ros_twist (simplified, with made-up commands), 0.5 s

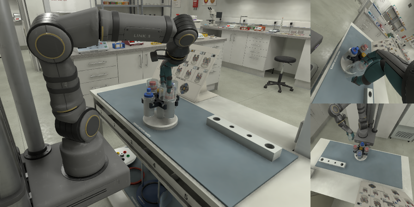R 346 -55 216, 0 -1 -100, 37 93 -1, 43, tips 13 10 105, 18 67 105, 3 66 105. Base. Camera -66 -589 462, 51 75 -42, 83 -56 1

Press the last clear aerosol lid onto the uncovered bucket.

twist: {linear: {x: 0.003, y: 0.186, z: 0.033}, angular: {x: 0.00, y: 0.00, z: 0.67}}
gripper: {position: 0.028}
thumb: {thumb_x: 0.000, thumb_y: 0.000, thumb_z: 0.000}
index: {index_x: 0.000, index_y: 0.000, index_z: 0.000}
middle: {middle_x: 0.000, middle_y: 0.000, middle_z: 0.000}
cmd_vel: {linear: {x: 0.000, y: 0.000}, angular: {z: 0.000}}
